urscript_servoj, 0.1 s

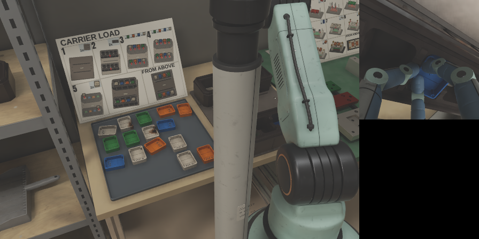R joints 19 44 72 12 60 -114, 569 -164 68, 0 14 -99, 1 99 14, 8, tips 0 -9 146, 12 5 147, -14 5 147. Torso joints 280. Base. Camera -282 371 744, 70 -26 -67, -37 -93 -2
servoj([0.3300, 0.7643, 1.2528, 0.2046, 1.0534, -1.9922])
rq_move(240)
set_thumb([0.000, -0.009, 0.146])
set_index([0.012, 0.005, 0.147])
set_middle([-0.014, 0.005, 0.147])
set_torso([0.280])
set_base([0.000, 0.000, 0.0000])

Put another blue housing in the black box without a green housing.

servoj([0.3300, 0.7635, 1.2537, 0.2046, 1.0529, -1.9923])
rq_move(255)
set_thumb([0.000, -0.006, 0.143])
set_index([0.003, 0.002, 0.142])
set_middle([-0.004, 0.002, 0.142])
